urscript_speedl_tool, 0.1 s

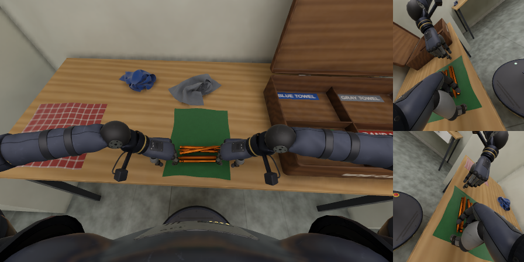R 111 556 207, 0 100 0, -99 0 17, 17, tips 15 25 124, 15 69 125, 6 44 75, -10 40 66, -22 39 60. L -106 556 209, 0 100 0, -100 0 -8, 17, tips 15 -24 124, 16 -69 125, 7 -43 75, -10 -40 66, -21 -39 60. Base. Head 0 58. Camera 621, 0 85 53, 100 0 0

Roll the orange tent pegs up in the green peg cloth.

speedl(in_tool([0.066, 0.025, 0.086, 0.01, -0.09, -0.46]), a=5) # right
rq_move(210) # right
set_thumb([0.000, 0.000, 0.000]) # right
set_index([0.000, 0.000, 0.000]) # right
set_middle([0.000, 0.000, 0.000]) # right
set_ring([0.000, 0.000, 0.000]) # right
set_little([0.000, 0.000, 0.000]) # right
speedl(in_tool([0.045, -0.014, 0.082, 0.00, 0.01, 0.31]), a=5) # left
rq_move(209) # left
set_thumb([0.000, 0.000, 0.000]) # left
set_index([0.000, 0.000, 0.000]) # left
set_middle([0.000, 0.000, 0.000]) # left
set_ring([0.000, 0.000, 0.000]) # left
set_little([0.000, 0.000, 0.000]) # left
set_base([0.000, 0.000, 0.00])
set_head([0.00, 0.00])
